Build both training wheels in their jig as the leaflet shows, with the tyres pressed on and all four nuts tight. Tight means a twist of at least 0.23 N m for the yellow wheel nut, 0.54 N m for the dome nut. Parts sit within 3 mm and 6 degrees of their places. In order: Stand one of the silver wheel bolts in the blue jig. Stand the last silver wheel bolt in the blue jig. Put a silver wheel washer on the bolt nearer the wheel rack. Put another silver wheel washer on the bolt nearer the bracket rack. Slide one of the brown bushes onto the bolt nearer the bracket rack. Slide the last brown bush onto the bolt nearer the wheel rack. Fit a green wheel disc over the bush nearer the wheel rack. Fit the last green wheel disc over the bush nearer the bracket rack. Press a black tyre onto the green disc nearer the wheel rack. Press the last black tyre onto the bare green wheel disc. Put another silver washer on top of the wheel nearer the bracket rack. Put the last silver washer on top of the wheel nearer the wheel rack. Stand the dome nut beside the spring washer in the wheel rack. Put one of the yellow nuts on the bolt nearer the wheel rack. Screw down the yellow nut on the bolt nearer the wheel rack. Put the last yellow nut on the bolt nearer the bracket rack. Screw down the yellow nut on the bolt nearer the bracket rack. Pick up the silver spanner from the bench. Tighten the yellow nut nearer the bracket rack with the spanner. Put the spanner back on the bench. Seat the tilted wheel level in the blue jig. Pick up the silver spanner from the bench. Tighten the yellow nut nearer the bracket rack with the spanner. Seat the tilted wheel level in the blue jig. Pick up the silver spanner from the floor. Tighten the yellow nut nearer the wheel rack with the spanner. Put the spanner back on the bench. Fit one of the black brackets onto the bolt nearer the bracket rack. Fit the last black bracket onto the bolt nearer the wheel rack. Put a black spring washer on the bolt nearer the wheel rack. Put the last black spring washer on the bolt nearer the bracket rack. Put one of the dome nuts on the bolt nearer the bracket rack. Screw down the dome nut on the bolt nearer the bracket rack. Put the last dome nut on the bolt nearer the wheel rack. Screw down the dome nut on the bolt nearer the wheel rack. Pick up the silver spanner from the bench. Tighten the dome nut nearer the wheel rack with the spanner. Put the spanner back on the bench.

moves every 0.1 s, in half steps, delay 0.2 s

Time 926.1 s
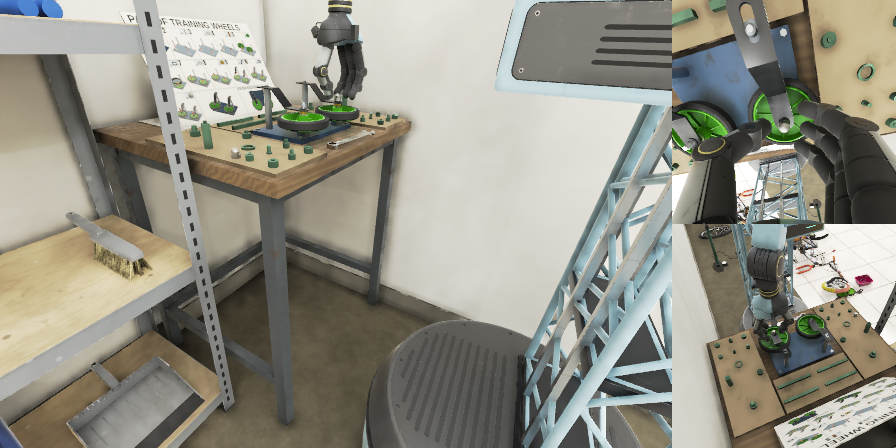C529 R504525489500600499577500564039t500470676i530528678m500532678r470528678e527365421

Rm500497500
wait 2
R502468492
R501442486
R501446486
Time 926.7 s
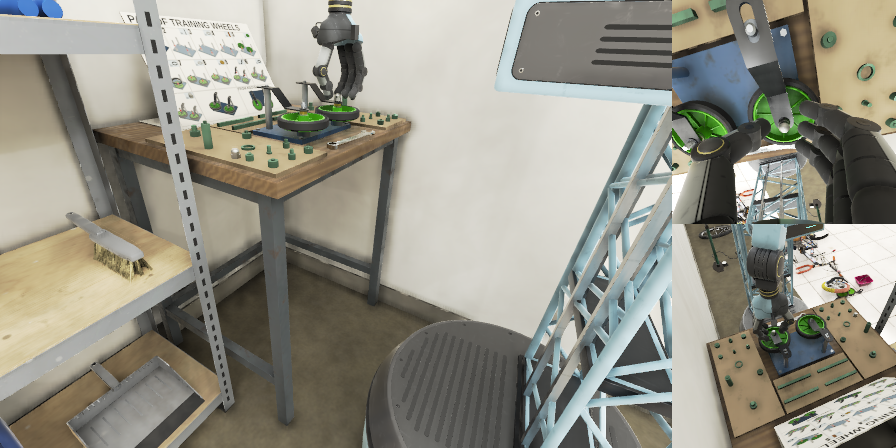C529 R504523489500600499577500564036t500470676i530528678m500529678r470528678e527364420

R499480494500502500500
R500502502
hold
hold
